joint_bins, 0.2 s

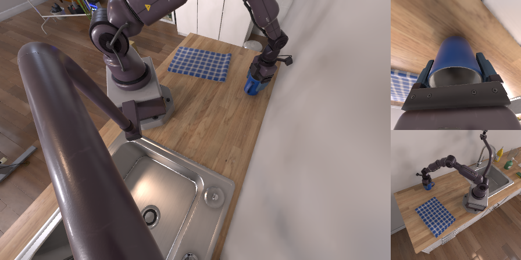R joints 5 62 -3 73 4 46 -9, 507 -58 59, 0 0 -100, 0 -100 0, 78. Camera 90 -421 506, 14 42 -90, 95 -31 0

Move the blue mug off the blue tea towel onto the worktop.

128 128 128 128 128 128 128 248
